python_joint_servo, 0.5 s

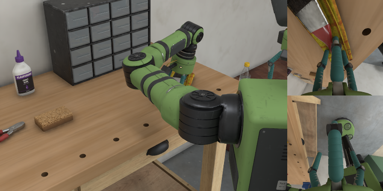R joints 111 28 -87 104 -69 98 -102, 413 -67 174, 0 0 -100, 0 -100 0, 102. L joints 83 37 -78 75 72 -103 26, 568 273 31, 2 21 -98, -17 -96 -21, 44. Torso joints 675. Camera -580 271 686, 86 9 -51, 9 -100 -1
right.servo_j([1.936, 0.491, -1.513, 1.821, -1.199, 1.708, -1.775])
right.gripper.move(0.102)
left.servo_j([1.453, 0.642, -1.364, 1.312, 1.263, -1.791, 0.449])
left.gripper.move(0.044)
torso.move(0.675)

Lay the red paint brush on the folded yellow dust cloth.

right.servo_j([1.936, 0.492, -1.513, 1.824, -1.200, 1.707, -1.774])
left.servo_j([1.512, 0.642, -1.342, 1.324, 1.288, -1.858, 0.448])
left.gripper.move(0.058)
